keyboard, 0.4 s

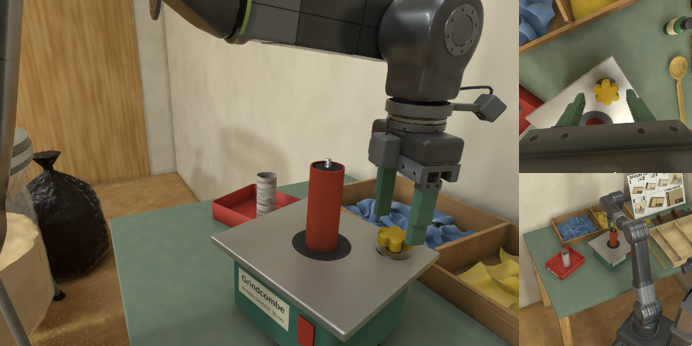R 180 207 384, 0 100 0, 19 0 -98, 65. Camera 377, 0 35 94, 100 -1 0

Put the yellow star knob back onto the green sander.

> d2 f20
